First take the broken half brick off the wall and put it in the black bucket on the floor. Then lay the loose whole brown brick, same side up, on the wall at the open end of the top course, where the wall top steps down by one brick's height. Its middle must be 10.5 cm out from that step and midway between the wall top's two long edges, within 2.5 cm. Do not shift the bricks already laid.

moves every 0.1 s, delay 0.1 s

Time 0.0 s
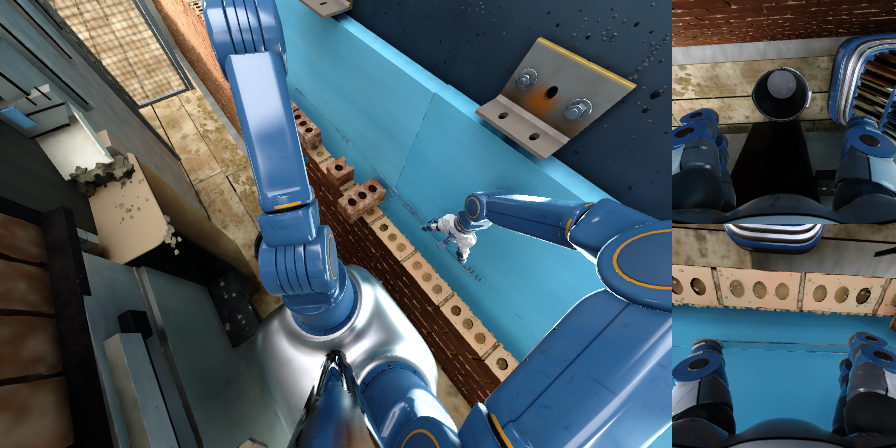C565 R585665316500600500442500582114t500428616i515570617m485570617e585554262 L456670372500600500558500418114t500572616i515429617m485429617e468544344

hold
L504501504
L511502510501500499500
L519504518502500497500
L527506525503500496500
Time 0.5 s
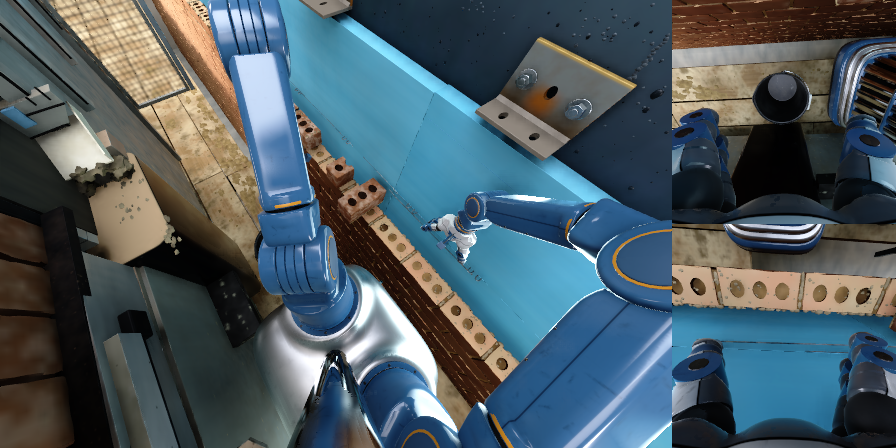C565 R585665316500600500442500582114t500428616i515570617m485570617e585555262 L461671376502600501558500418114t500572616i515429617m485429617e470546346

L533507531503501496500
L538507534503501496500
L539509535503500495500
L538511535504500495500
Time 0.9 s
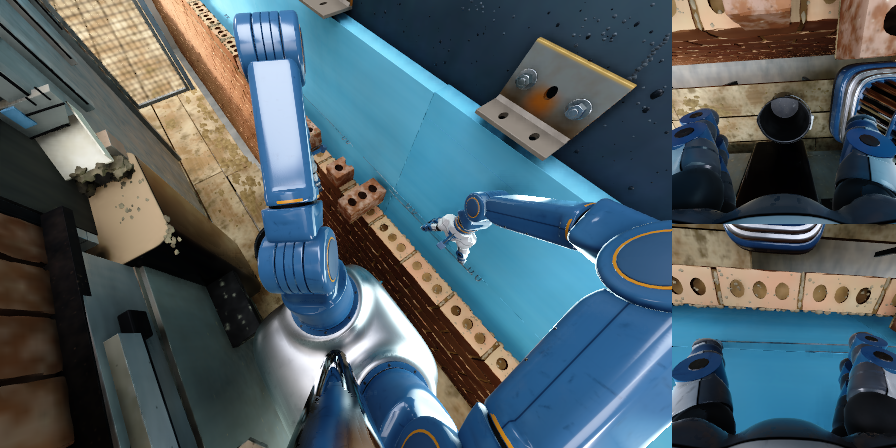C565 R585665316500600500442500582114t500428616i515570617m485570617e584554262 L479675393510599506557499418114t500572616i515429617m485429617e476552351

L538512536504500495500
L538511537504501495500
L537510535504501495500
L532510532504500496500
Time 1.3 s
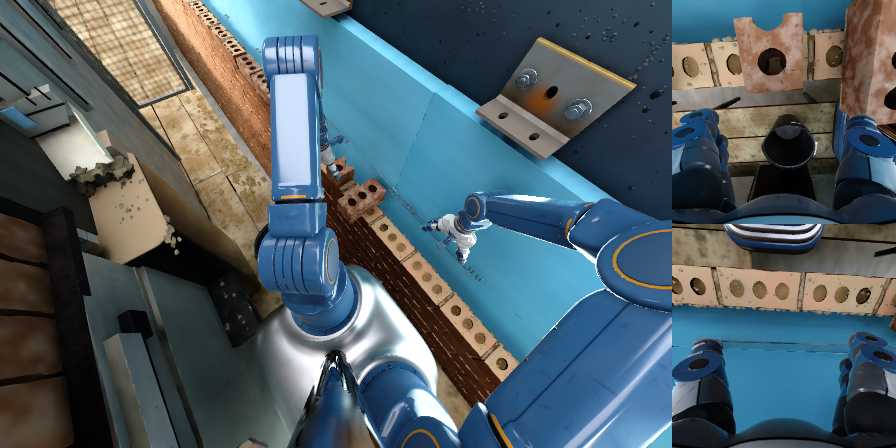C565 R585665316500600500442500582114t500428616i515570617m485570617e584554262 L494680407516598511556500417114t500572616i515429617m485429617e482563357

L525508525503500497500
L518504517502500497500
L510501510
L504500504
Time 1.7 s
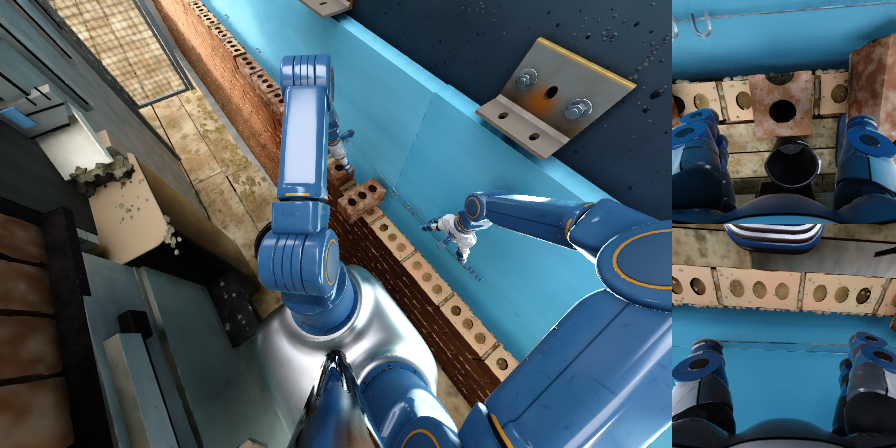C565 R585665316500600500442500582114t500428616i515570617m485570617e585554262 L502682415520597513556500417114t500572616i515429617m485429617e486570359

hold
hold
L499500499
L499505499
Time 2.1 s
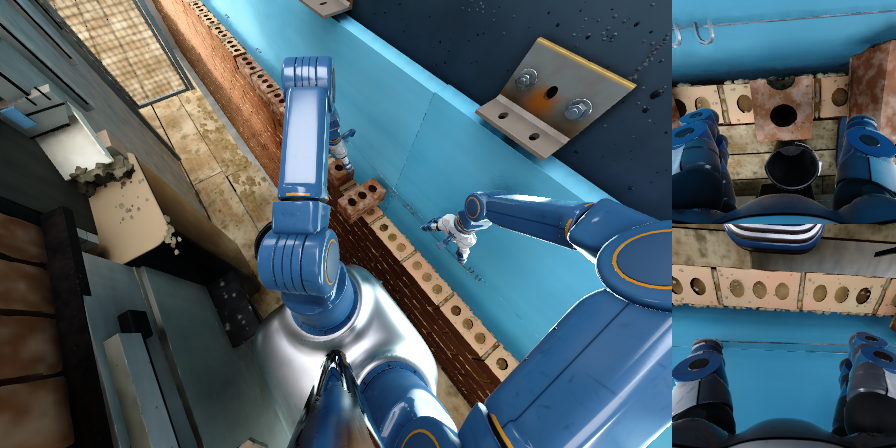C565 R585665316500600500442500582114t500428616i515570617m485570617e585555262 L503682416520597514556500417114t500572616i515429617m485429617e486570359

L500512500
L501521501500499500500
L501526501
L500528501500499500500
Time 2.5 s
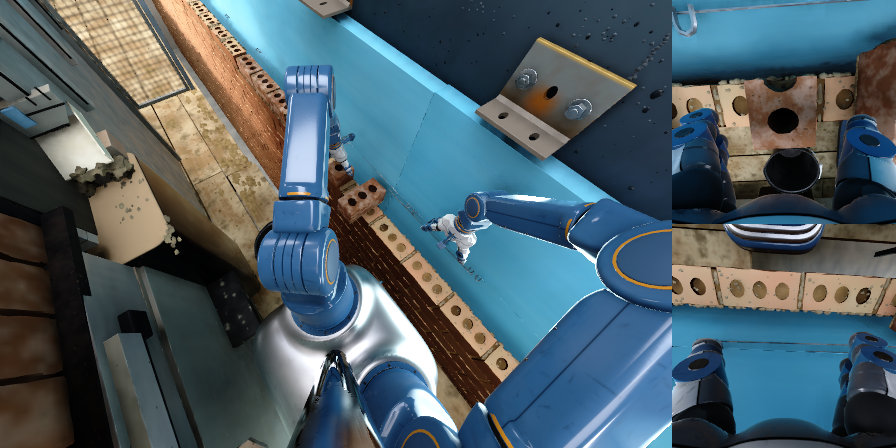C565 R585665316500600500442500582114t500428616i515570617m485570617e585555262 L503691416520597514557500418114t500572616i515429617m485429617e487577361

L501527501
L501521500501499500500
L500514500
L500506500
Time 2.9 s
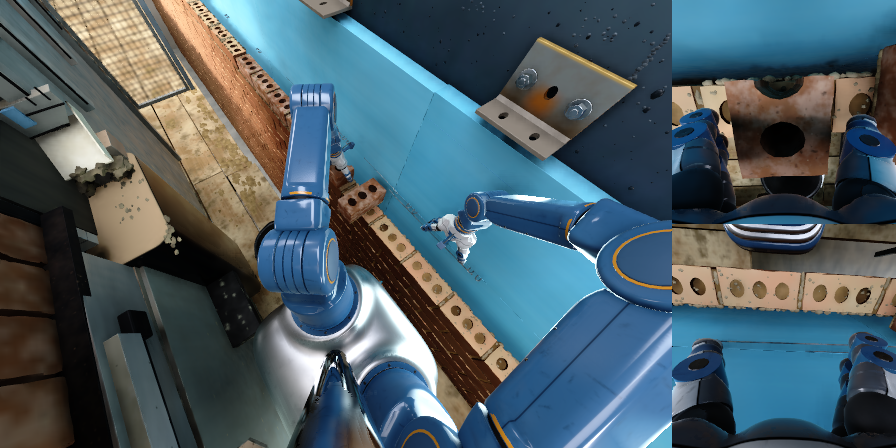C565 R585665316500600500442500582114t500428616i515570617m485570617e585554262 L503700416520597514558500419114t500572616i515429617m485429617e487586362

L500502500
hold
hold
Lt500498500i500503500m500503500
Lt500492500i500509500m500509500
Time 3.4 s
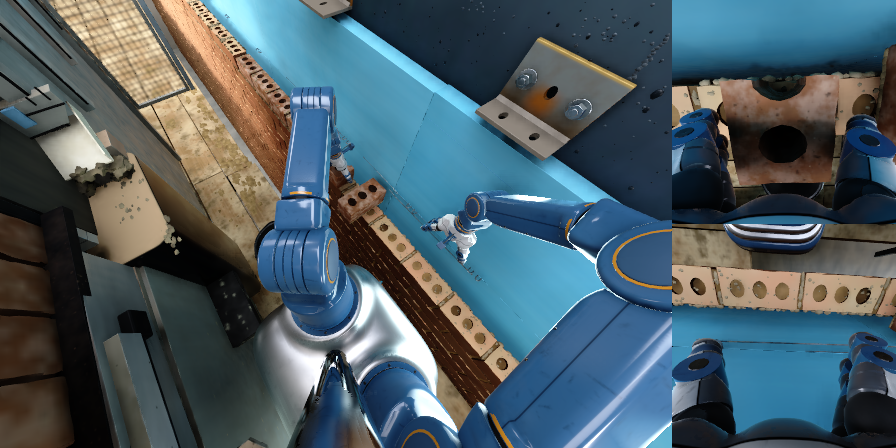C565 R585665316500600500442500582114t500428616i515570617m485570617e585555262 L503701416520597515558500419114t500571616i515431618m485431618e487586362

Lt500488500i500512500m500512500
Lt500489500i500511500m500511500
Lt500489499i500510499m500510499
Lt500489500i500511500m500511500
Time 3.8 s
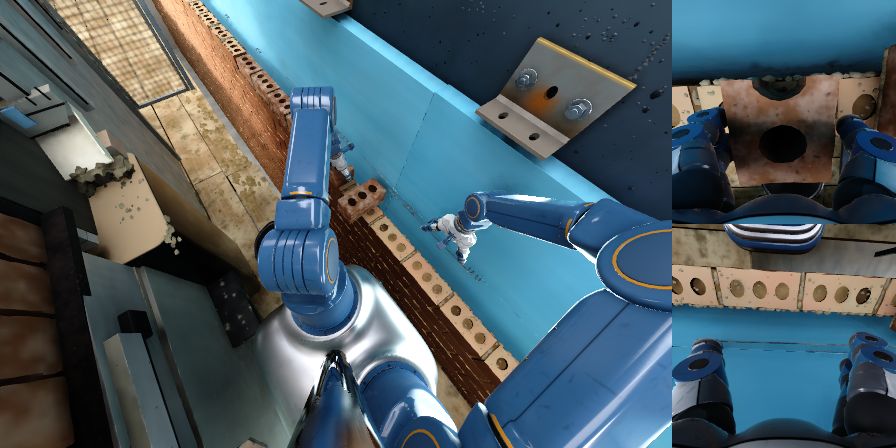C565 R585665316500600500442500582114t500428616i515570617m485570617e585555262 L503701416520597515558500419091t500558616i515444618m485444618e487586362

Lt500489500i500511500m500511500
Lt500488500i500499500m500499500
Lt500497500i500502500m500503500
L500499499t500491500i500509500m500509500
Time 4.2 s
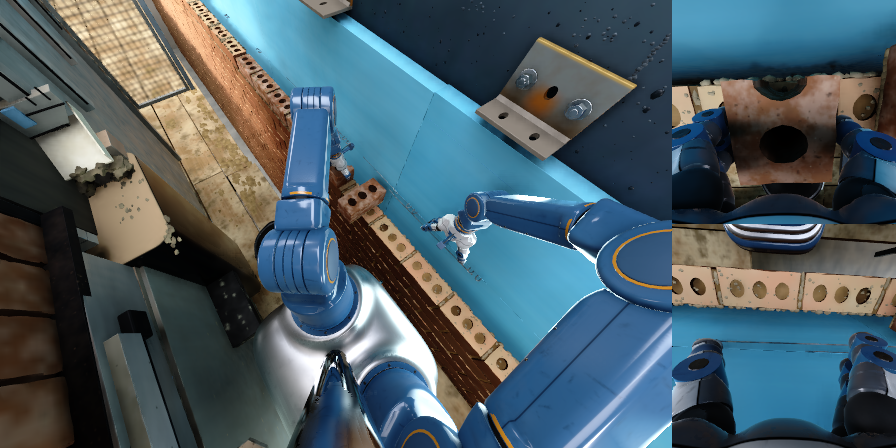C565 R585665316500600500442500582114t500428616i515570617m485570617e584555262 L503701416520597515558501419086t500553616i515445617m485444617e487586362

Lt500485499i500517500m500517500
Lt500483499i500518500m500518500
Lt500481498i500518499m500518499
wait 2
L499494500
L499488500
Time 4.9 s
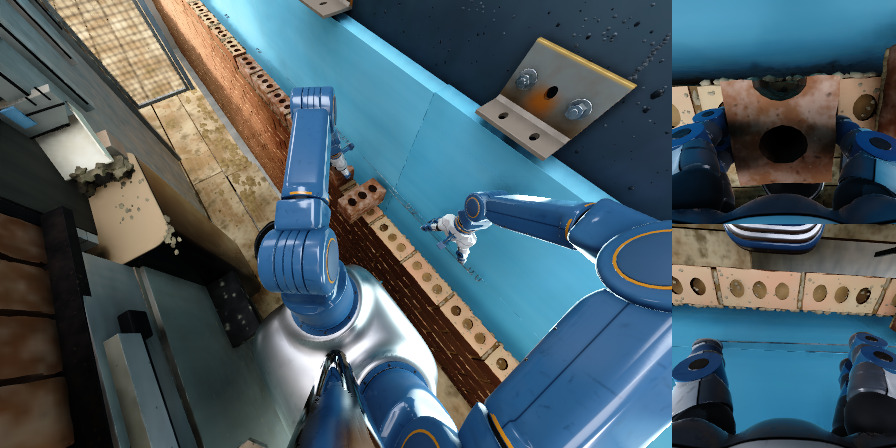C565 R585665316500600500442500582114t500428616i515570617m485570617e585555262 L503701416520597515558500419083t500553616i515447617m485446617e487586362

L497481500
L496477499
L495477498
L496483498
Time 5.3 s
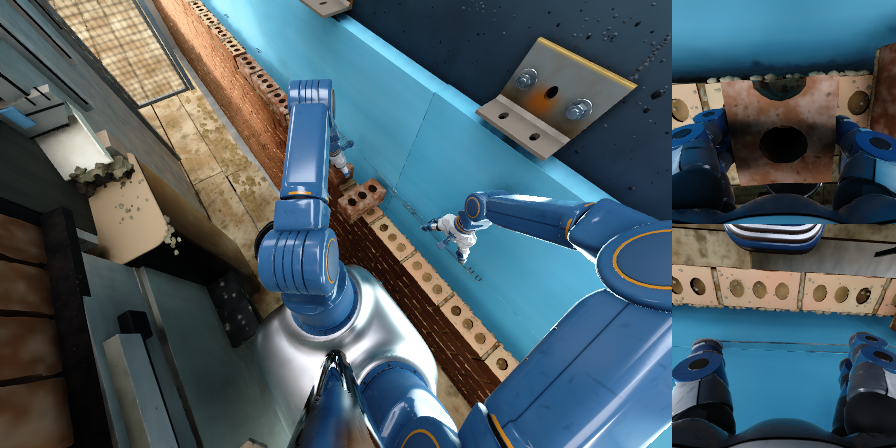C565 R585665316500600500442500582114t500428616i515570617m485570617e585554262 L502695416520597514558500419083t500553616i515447617m484447617e486579361

L497490498
L499494499
hold
hold
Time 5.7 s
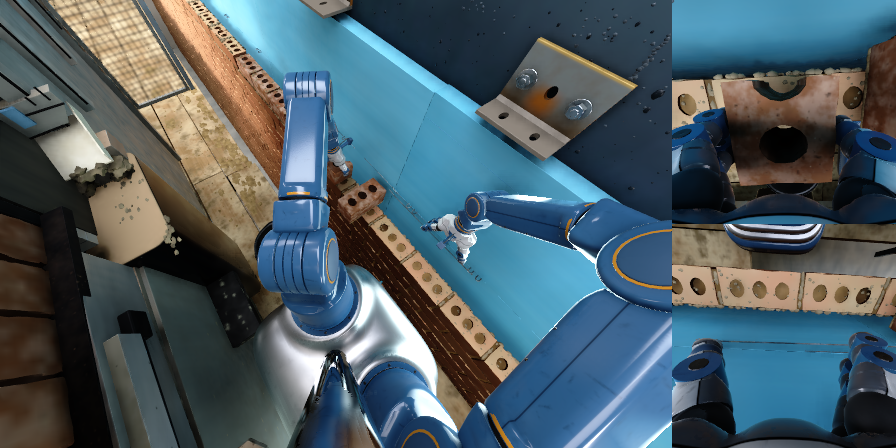C565 R585665316500600500442500582114t500428616i515570617m485570617e585554262 L501692415520597514558500419083t500553616i515447617m484447617e485577361

hold
hold
hold
L499495499
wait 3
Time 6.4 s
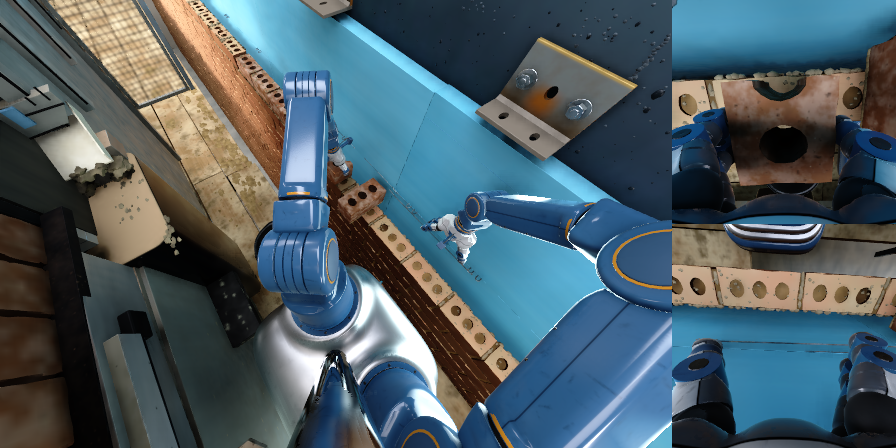C565 R585665316500600500442500582114t500428616i515570617m485570617e585554262 L501692415520597514558500419083t500553616i515447617m484447617e485577361

L494496495500497500500
L488496490500493500500
L478496484500489500500
L472496479500486500500
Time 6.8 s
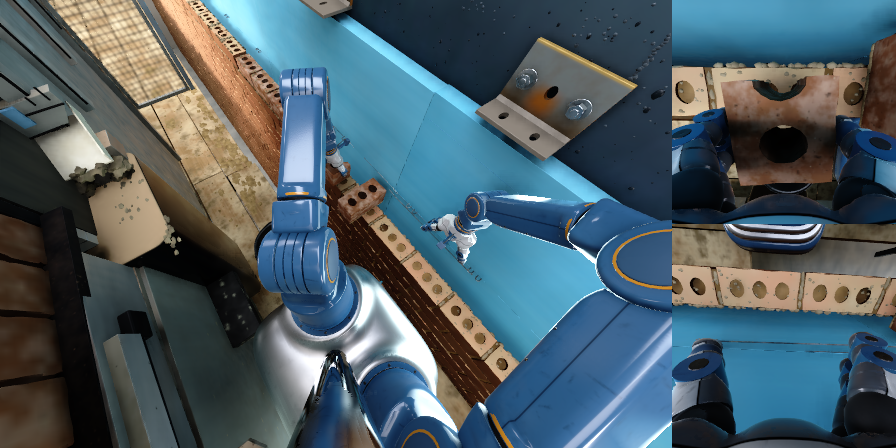C565 R585665316500600500442500582114t500428616i515570617m485570617e584555262 L494692410518597517568500427083t500553616i515447617m484447617e482574360

L467499476500483500500
L466502474500482500500
L467504473500482500500
L468505474500482500500
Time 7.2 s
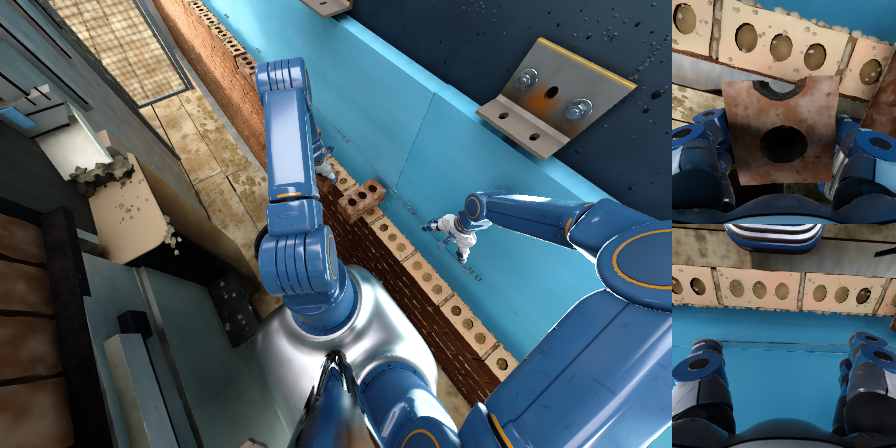C565 R585665316500600500442500582114t500428616i515570617m485570617e585555262 L480695399512597521586500448083t500553616i515447617m484447617e471571358

L469506474500482499500
L468506475500482499500
L468508475500482500500
R500499499 L469510475500482500500
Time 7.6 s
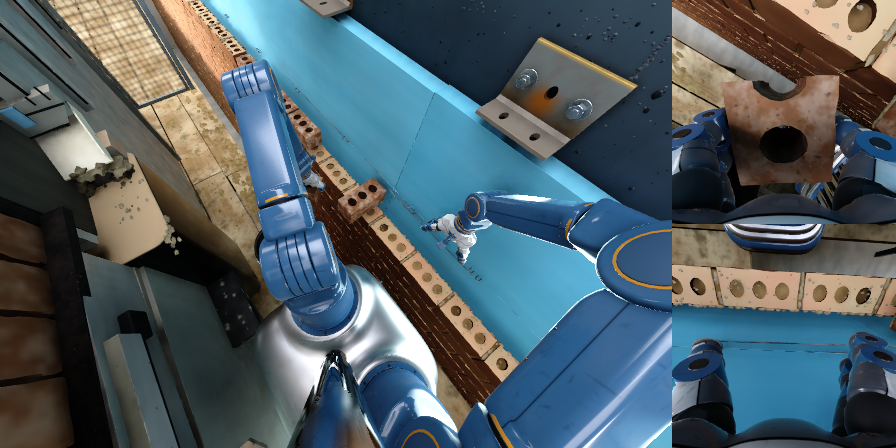C565 R585665316500600500442500582114t500428616i515570617m485570617e585555262 L467699389507597524596500471083t500553616i515447617m484447617e456572354

L470513476500481500500
L470515477500481500500
L471515477500482500500
L472514476500482500500i502517499m502517499
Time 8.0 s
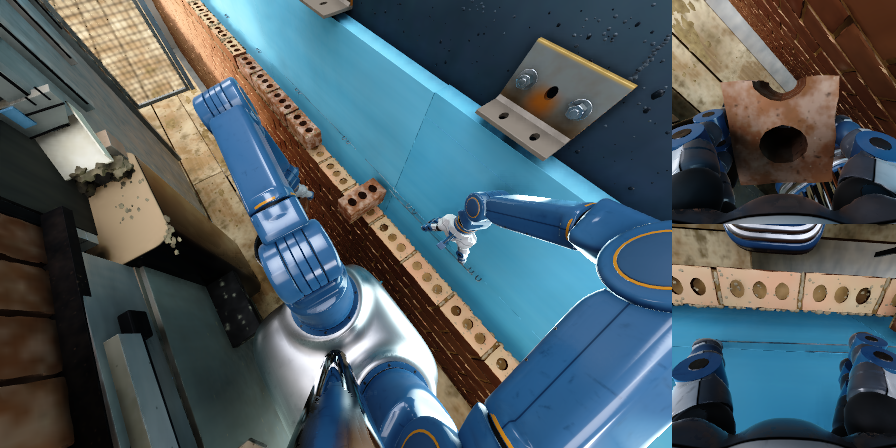C565 R585665316500600500442500582114t500428616i515570617m485570617e585554262 L454707379500597524600500500083t500553616i515447617m484447617e442580349

L472515477500482500500
L472517478500482500500
L471518478501482500500
L471518477501482500500
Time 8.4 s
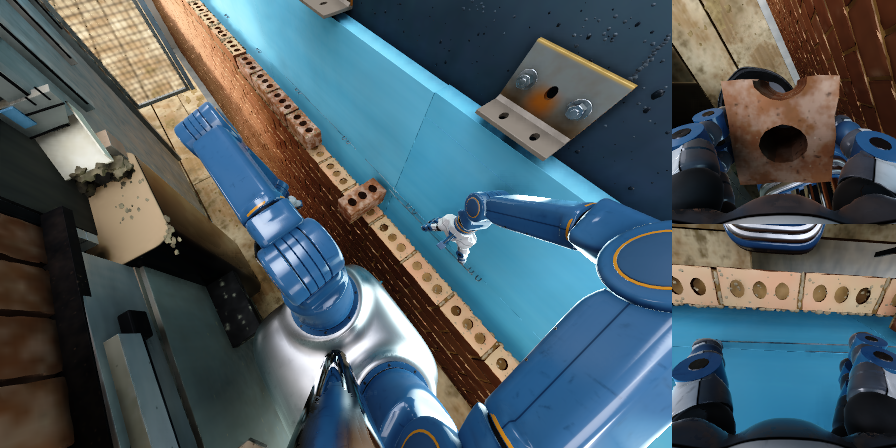C565 R585665316500600500442500582114t500428616i515570617m485570617e585554262 L442716369493597524596500528083t500553616i516447617m485447617e430589342

L471523477500482500500
L472531478500483500500
L475539479500485500500
L480543481500487500500
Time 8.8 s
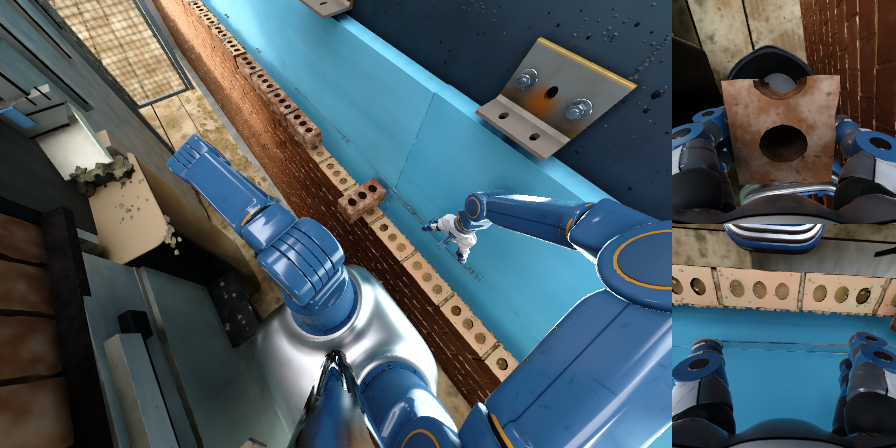C565 R585665316500600500442500582114t500428616i515570617m485570617e585554262 L428734359487597521584500554083t500553616i516447617m485447617e422604334

L487542487500491500500
L492538494500495500500
L497528498501497501500
L500517499
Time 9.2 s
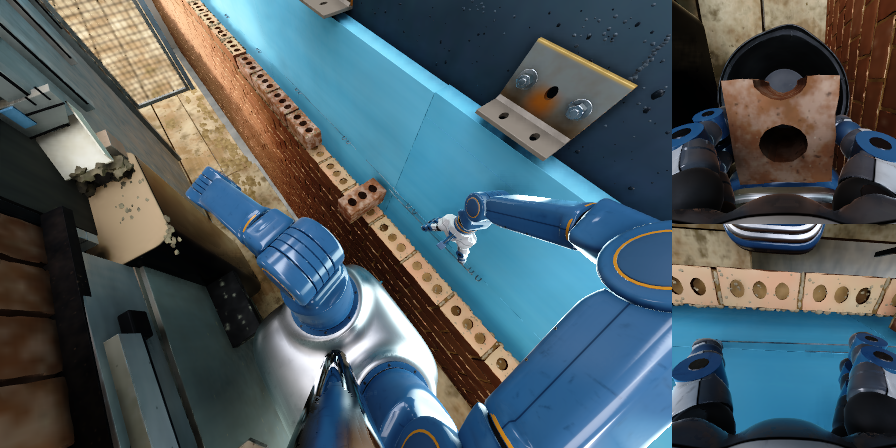C565 R585665316500600500442500582114t500428616i515570617m485570617e585554262 L425750356486597520580500560083t500553616i516447617m485447617e424622329

L500505500
hold
L500496499
hold
L501497499
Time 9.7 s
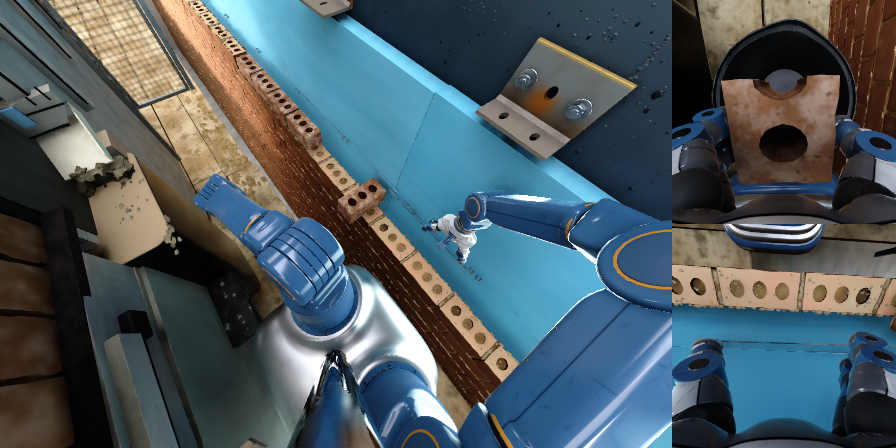C565 R585665316500600500442500582114t500428616i515570617m485570617e585554262 L425752356485597520580500560083t500553616i516447617m485447617e424624329

L501503499
L501511499
L501520500
L500529500
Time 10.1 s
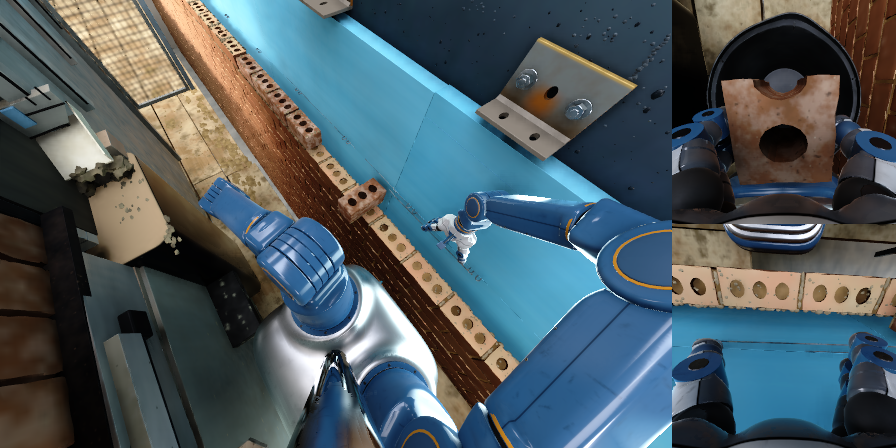C565 R585665316500600500442500582114t500428616i515570617m485570617e585554262 L425758356485597520580500560083t500553616i516447617m485447617e427630328

L501537500500500500500
L500540500
L500536499
L498530496500500501500
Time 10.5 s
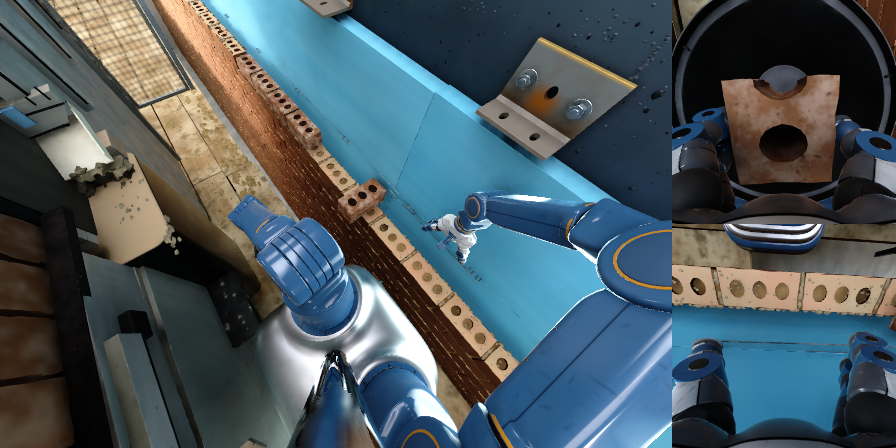C565 R585665316500600500442500582114t500428616i515570617m485570617e585554262 L425777356486597520580500560083t500553616i516447617m485447617e442649325

L495521495499499501500
L499511502500500500500
L503503507
L503499504
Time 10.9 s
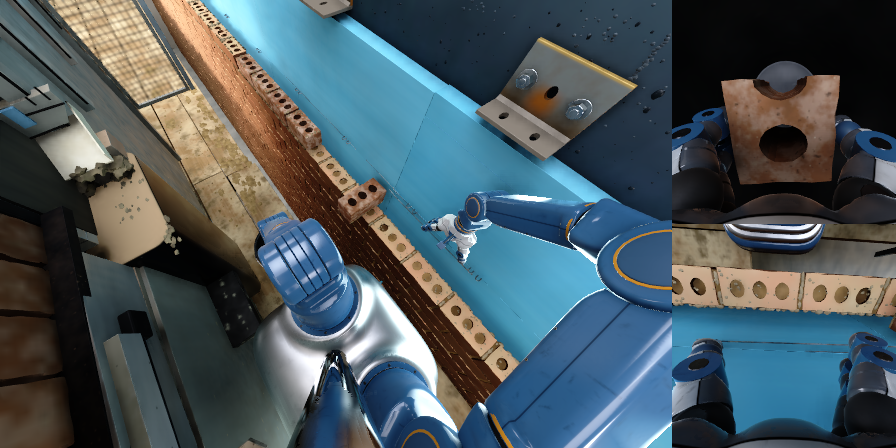C565 R585665316500600500442500582114t500428616i515570617m485570617e585554262 L426784356486597519580500560083t500553616i516447617m485447617e455660321

hold
hold
L499498501
hold
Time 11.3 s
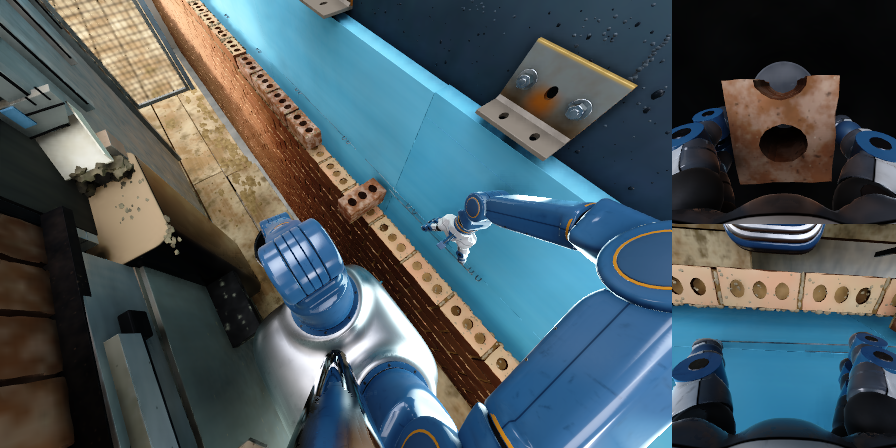C565 R585665316500600500442500582114t500428616i515570617m485570617e585554262 L426784356485597519580500560083t500553616i516447617m485447617e455660321

R500502499 L499500501i500517499m500517499e505508495
R500508499e500508500 L499507501e498507501
R500516500e500517499 L501515501e494511507
R500523500e500523500 L500522502e502524499
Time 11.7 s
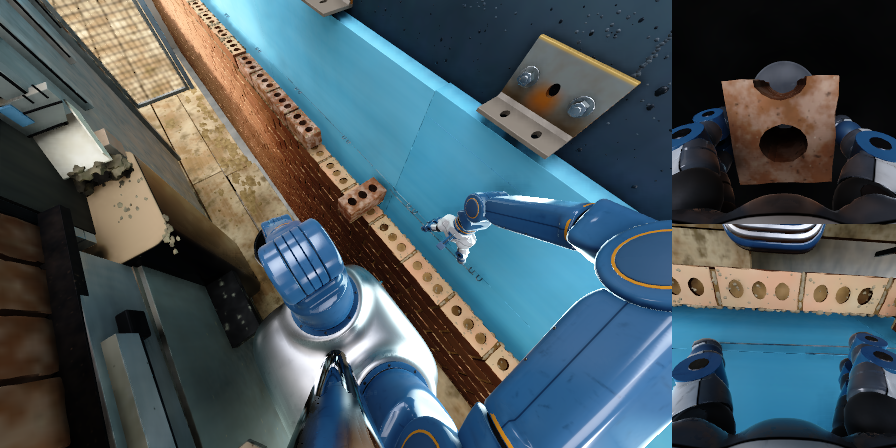C565 R585665316500600500442500582114t500428616i515570617m485570617e585555262 L426784356485597519580500561083t500553616i515447617m485447617e455660321

R500525500e500524502 L499525501e509532488
R500524499e500523501 L499523501e506528492
R500523499e500522501 L499522501e501522500
R500520500e500520499 L499518502e498517506
